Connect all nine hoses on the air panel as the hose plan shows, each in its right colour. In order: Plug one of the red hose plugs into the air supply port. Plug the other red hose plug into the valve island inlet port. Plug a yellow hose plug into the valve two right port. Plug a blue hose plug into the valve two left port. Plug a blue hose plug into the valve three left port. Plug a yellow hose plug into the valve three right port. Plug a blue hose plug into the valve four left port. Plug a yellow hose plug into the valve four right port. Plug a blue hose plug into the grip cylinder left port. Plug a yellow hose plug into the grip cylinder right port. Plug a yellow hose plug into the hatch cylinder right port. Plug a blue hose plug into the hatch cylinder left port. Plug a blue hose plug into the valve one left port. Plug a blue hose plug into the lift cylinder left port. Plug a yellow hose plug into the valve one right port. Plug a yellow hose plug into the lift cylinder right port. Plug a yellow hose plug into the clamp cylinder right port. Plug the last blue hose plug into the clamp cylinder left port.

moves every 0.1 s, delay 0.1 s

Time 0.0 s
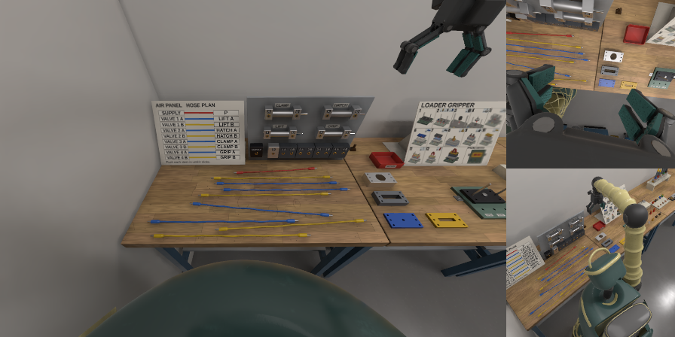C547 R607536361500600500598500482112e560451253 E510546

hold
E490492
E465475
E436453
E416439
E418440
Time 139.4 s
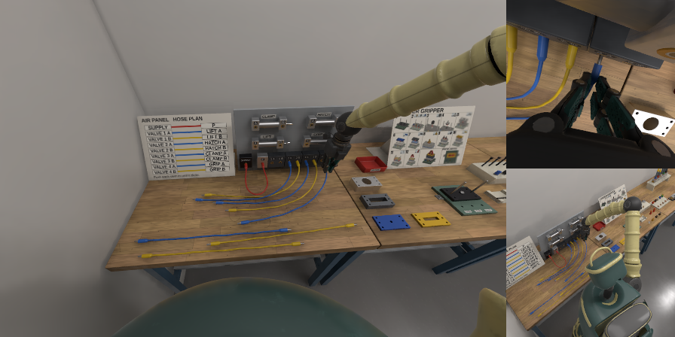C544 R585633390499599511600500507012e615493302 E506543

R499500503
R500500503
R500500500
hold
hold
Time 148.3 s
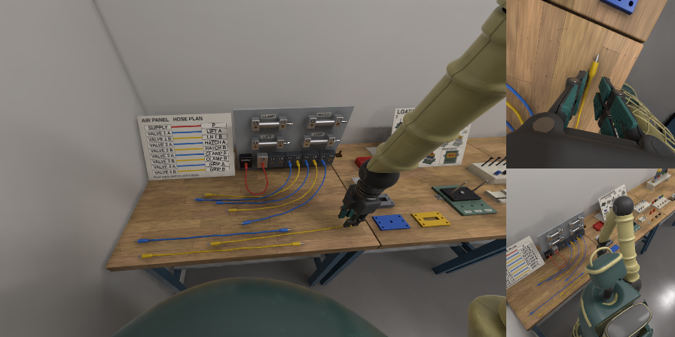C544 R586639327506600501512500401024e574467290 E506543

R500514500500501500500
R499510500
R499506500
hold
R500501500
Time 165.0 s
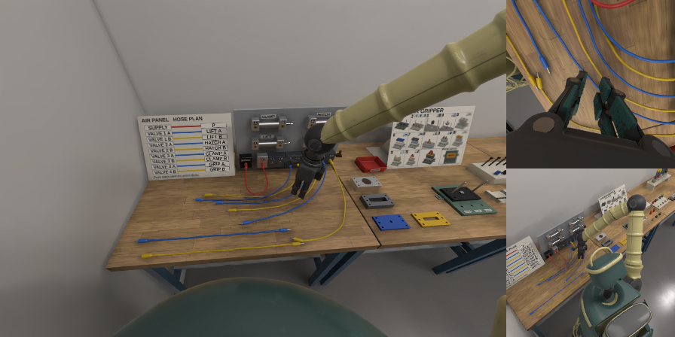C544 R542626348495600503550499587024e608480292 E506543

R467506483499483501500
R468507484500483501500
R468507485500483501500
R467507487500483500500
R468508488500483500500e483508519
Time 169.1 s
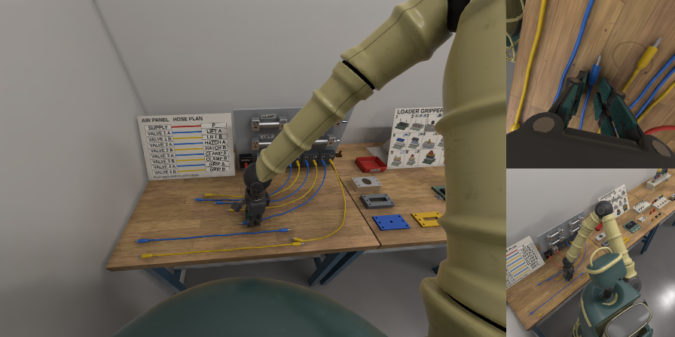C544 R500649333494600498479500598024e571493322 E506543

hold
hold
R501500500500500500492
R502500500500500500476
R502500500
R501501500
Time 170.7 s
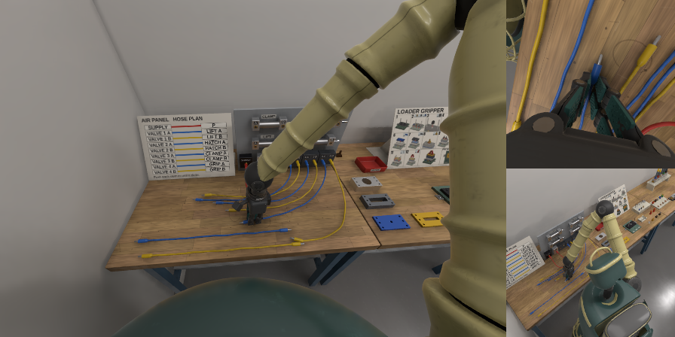C544 R501647333494600498479500598012e572492321 E506543

R504469502500508501500e525487482
R511466507500512501500
R518465512500515501500
R522467515500517502500
R523470516500517502500e536492475
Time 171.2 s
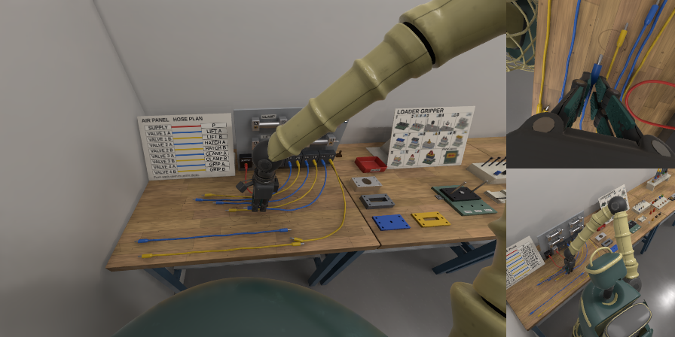C544 R506630337492600500498499600012e586485310 E506543

R523474516499517501500
R524477517499517500500
R524477518500518499500
R525477518500518499500
R527479519500517499500
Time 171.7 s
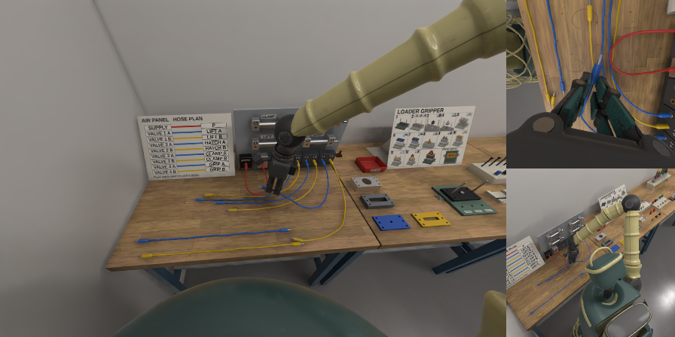C544 R520616346490600503531500595012e602481297 E506543

R527481519500517499500
R527485519500517499500e510495484
R525488519501517499500
R525493518500517500500
R524496518500517500500
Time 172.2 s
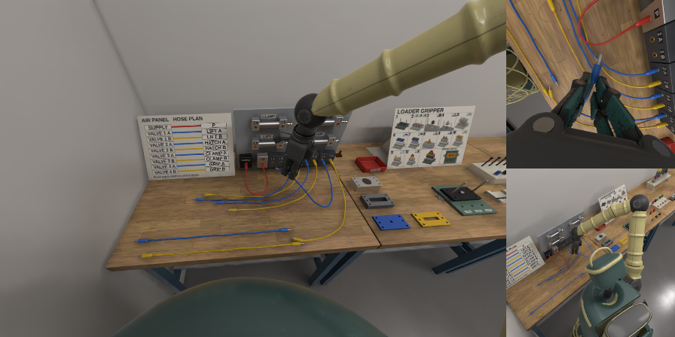C544 R533607355492600505558500582012e608477287 E506543

R524499517500517499500
R523500516500518499500
R523500515501518499500e497497497
R523500515501517499500
R522499515500517500500
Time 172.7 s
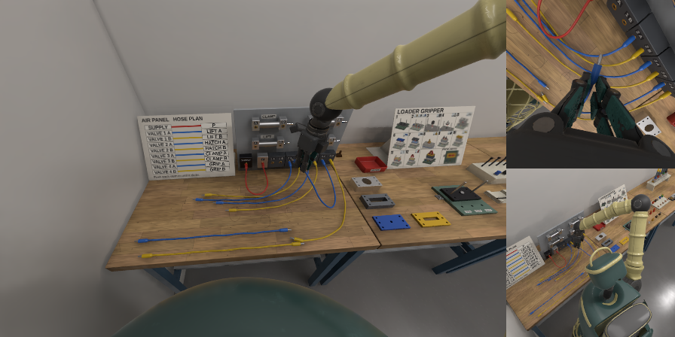C544 R547607364494600507581500558012e608476284 E506543

R519499515500517500500
R517500517500517499500
R515500518500517499500
R514502518501517500500
R512504519502517500500
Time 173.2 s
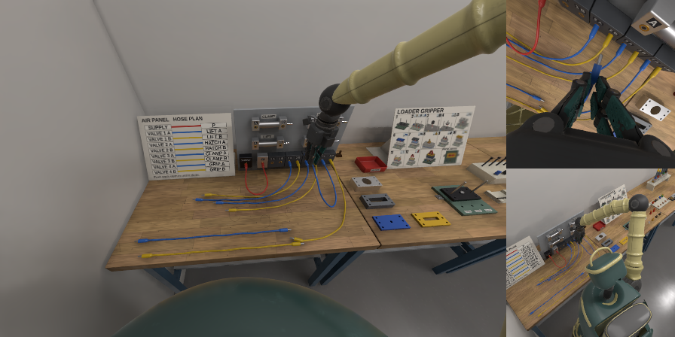C544 R558607374497600509597500526012e604475285 E506543

R508504520501514500500
R505504520501510499500
R502503519501505499500
R499501515e499506511
R498500509
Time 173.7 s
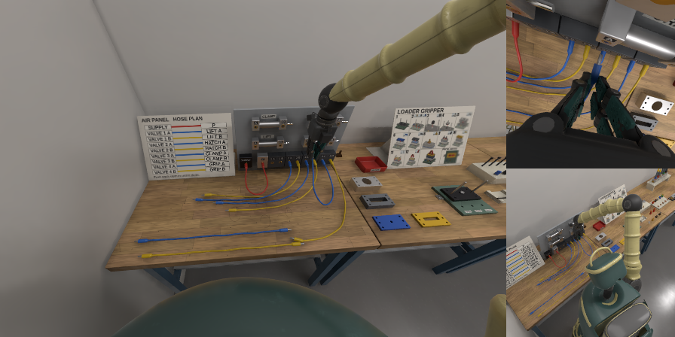C544 R561609384499599511600500507012e597475291 E506543

R499500504
hold
hold
hold
hold
hold
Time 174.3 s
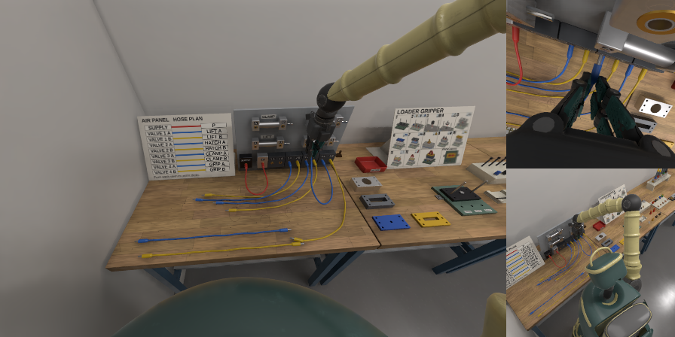C544 R561609386499599511600500507012e598477293 E506543

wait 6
R500500501
R501499501
R501499502
R500499503
R500499503
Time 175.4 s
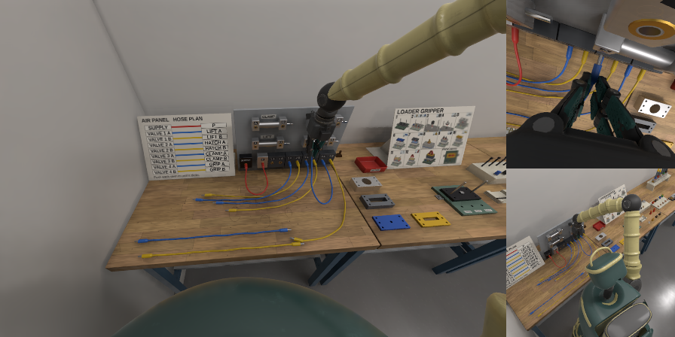C544 R561609387499599511600500507012e598477294 E506543

R500500503
R500500502
R499500502
R499500502
R500500503
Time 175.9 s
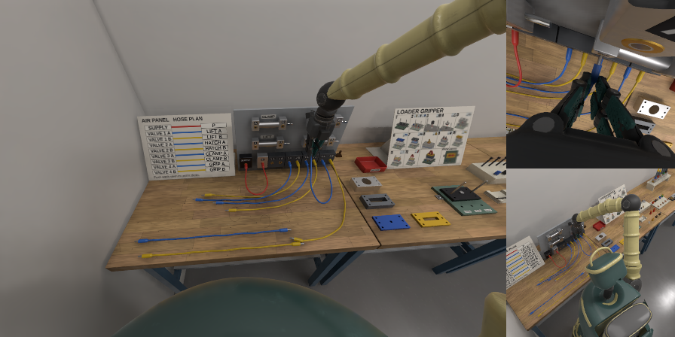C544 R561609389499599511600500507012e598477295 E506543

R500500504
hold
R500501503
R500501503
R499501503
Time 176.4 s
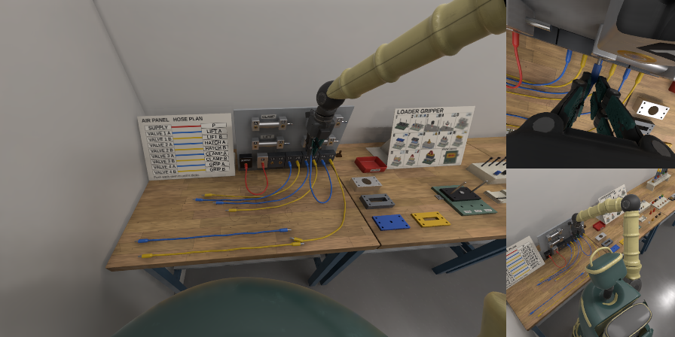C544 R561608390499599511600500507012e598478295 E506543

hold
R500501500
hold
hold
hold
hold
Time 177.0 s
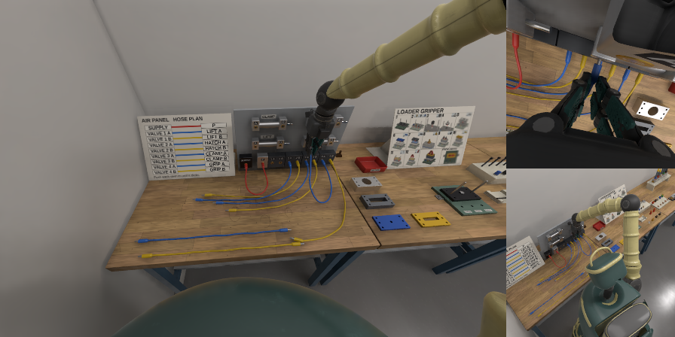C544 R561608390499599511600500507012e598478295 E506543

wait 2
R500501501
hold
R500501502
R500501503
R500501504
R500501504
R500501504
R500501504
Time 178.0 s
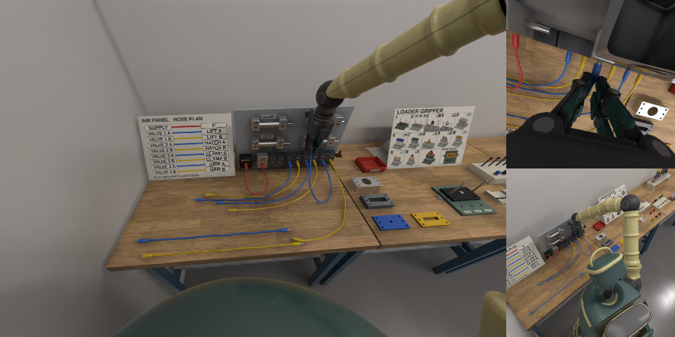C544 R561608391499599511600500508012e598478296 E506543

R499501505
R499501506
hold
R500501507
hold
